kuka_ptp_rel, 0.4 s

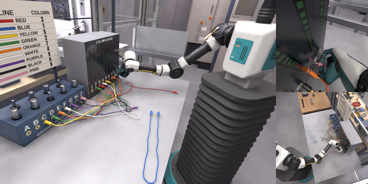R joints 33 22 67 -15 -90 127, 542 -524 41, 51 -11 -85, -57 -79 -24, 0, tips 17 35 106, 24 56 108, 6 45 63, -11 43 56, -22 42 51. Torso joints 370. Base. Camera 824 501 515, -36 -80 -48, -93 37 8

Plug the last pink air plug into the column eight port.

PTP_REL {A1 -2.32, A2 -0.27, A3 4.01, A4 0.05, A5 -2.02, A6 0.38}
GRIP(0.0)
SET_thumb({thumb_x -0.4, thumb_y -6.2, thumb_z 2.7})
SET_index({index_x -1.5, index_y 5.7, index_z 3.4})
SET_middle({middle_x 0.0, middle_y 0.0, middle_z -1.3})
